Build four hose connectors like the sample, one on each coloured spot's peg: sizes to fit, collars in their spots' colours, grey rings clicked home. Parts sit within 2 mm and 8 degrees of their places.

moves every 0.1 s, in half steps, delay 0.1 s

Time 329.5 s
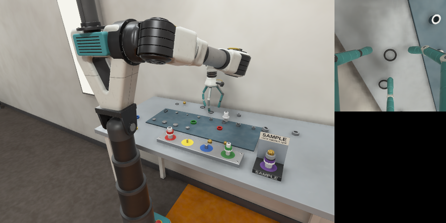C525 R563630531495600501401495491084t500451700i542524700m458524700e568542447

Rt500512500i489494500m511494500
Rt500513500i489494500m511494500
Rt500503499i497499499m503498499
Rt500511497i486492496m513492496
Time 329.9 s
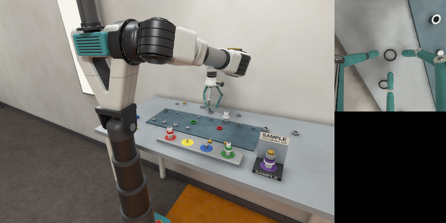C525 R563630531495600501401495491053t500468700i529517700m472517700e568542447

Rt500503500i497498500m503498500
Rt500507499i492495499m508495499
Rt500498501i503502502m497502502
Ri502501501
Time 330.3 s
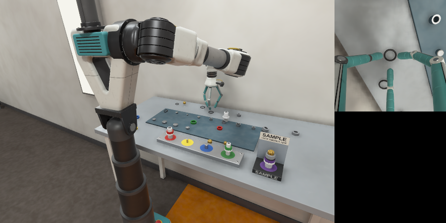C525 R563630531495600501401495491037t500475699i521512699m479512699e568542447

Rt500497501
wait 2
R501504496
R501512496
R501520496
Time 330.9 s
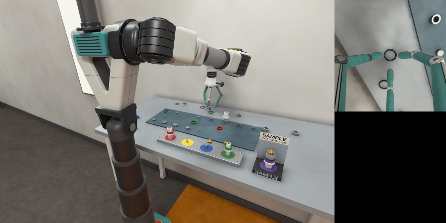C525 R563630531495600501401495491041t500473699i523513699m477513699e568542447

R500526497
R501528499
R501526499
R500522497
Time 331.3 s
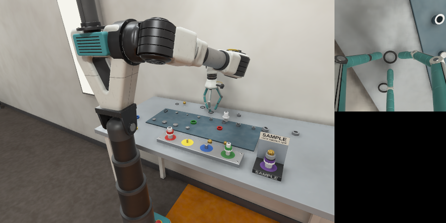C525 R563633530495600501401495491041t500473699i523513699m477513699e567544447

R500516497
R500510497
hold
hold
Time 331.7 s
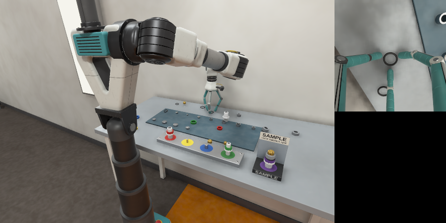C525 R563636531495600501401495491041t500473699i523513699m477513699e566545447

hold
R500504497
R500508497
R500512497
R500512497
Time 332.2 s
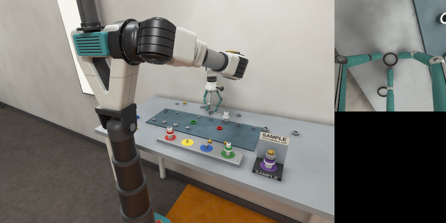C525 R563637531495600501401495491041t500473699i523513699m477513699e566545447

hold
hold
hold
hold
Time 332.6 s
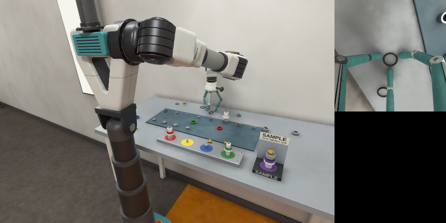C525 R563637531495600501401495491040t500473699i523513699m478513699e566545448

Rt500502500i497499500m503498500
hold
hold
R501510496t500502500i496499500
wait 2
R501506496t500503500i497499500m502499500
R501504496
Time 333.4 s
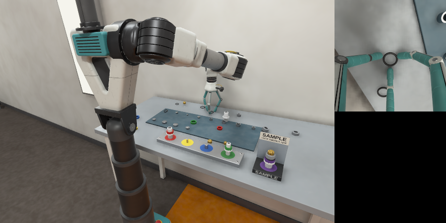C525 R562637531495600501401495491036t500474699i521512699m480512699e566545448

R501502496
Rt500503500i498499500m503499500
Rm502499500
Ri498498500m502499500
Rt500503499i497498499m502498499
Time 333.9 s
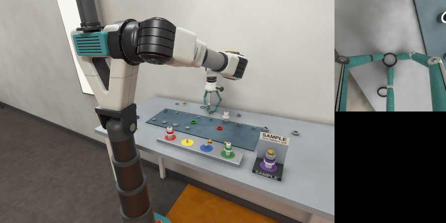C525 R563637531495600501401495491031t500477699i519511699m482511699e566545448

Rm503498499
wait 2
R501500496
R501496496
R501492496
R501490499
R501492499t500502500
hold
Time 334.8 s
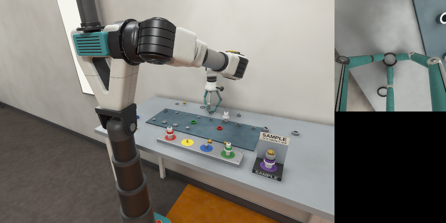C525 R563637531495600501401495491026t500479698i516510698m484509698e566545447

Rt500499501i502501501m497502501
hold
Ri502501501
hold
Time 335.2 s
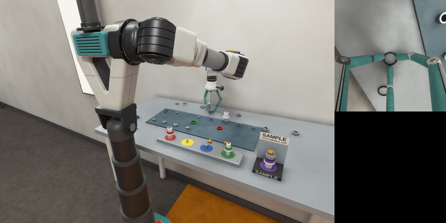C525 R563636531495600501401495491029t500479699i517510699m482510699e566545447

R500498497t500497500i503502500m497502500
R500490497t500495500i505503500m495503500
R501480496501498499500
R501462496503494497500
R496448496504490496500
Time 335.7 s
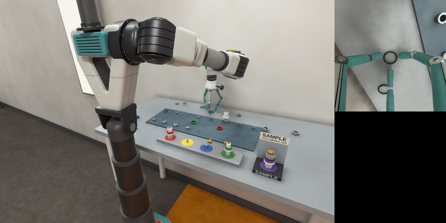C525 R563634531495600501401496490040t500474699i523513699m477513699e567544447

R473440497504484493500
R449440496504482493500
R422456499505478491500
R407474498507476490500
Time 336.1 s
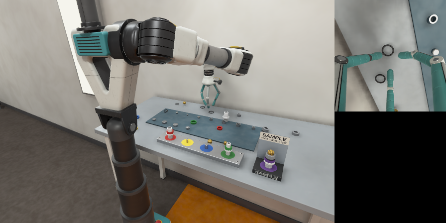C525 R559625531499600503402500482041t500473699i523513699m477513699e569540445

R397486503507474490500
R395492504507472487500
R393494504507470487500
R394494503509470487500
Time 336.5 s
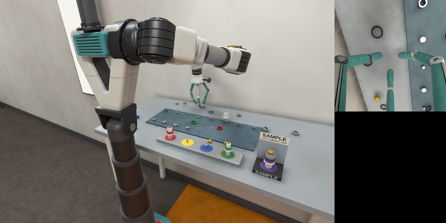C525 R544623532505600507406507468041t500473699i523513699m477513699e568540447

R394494503509470487500
R394494503509470487500
R395494504508468486500
R397496503508468486500
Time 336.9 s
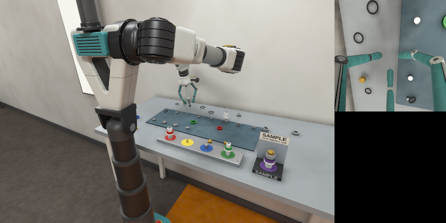C525 R528622534511598514413516453041t500473699i523513699m477513699e565540452

R398496501509468487500
R398496501509468487500
R397496500508470488500
R395498502508470488500
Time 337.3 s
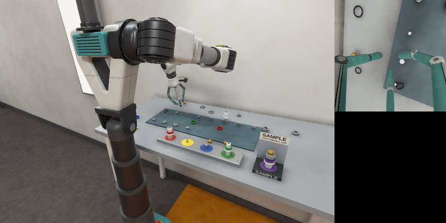C525 R513621536516597521425525439041t500473699i523513699m477513699e559540459

R395502502508472488500
R400508503508474488500
R418520506508476488500
R440528510507476490500
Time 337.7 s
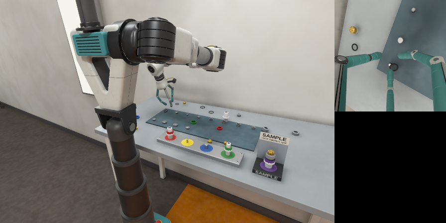C525 R497621538518594527437532430041t500473699i523513699m477513699e550540466

R462530509505478491500
R476524505504482493500
R487516502504488496500
hold
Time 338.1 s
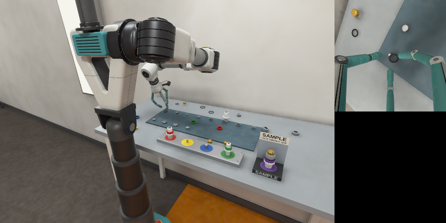C525 R491626541520593532447537424041t500473699i523513699m477513699e545542470

hold
hold
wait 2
R501502499500502500500
R503506500499506501500
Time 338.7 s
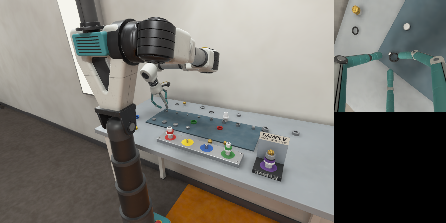C525 R490626541520592533448538423041t500473699i523513699m477513699e544542470

R504512504499510501500
R506518508499512501500
R509526511499514501500
R510530512499512501500
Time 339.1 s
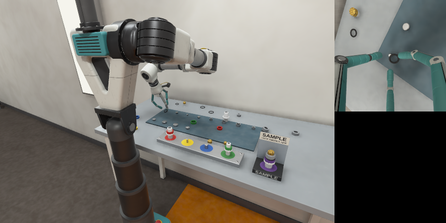C525 R491628542521593531444537426041t500473699i523513699m477513699e543543470

R509530511497512503500
R509524508499510501500
R506518505
R504512501501504501500
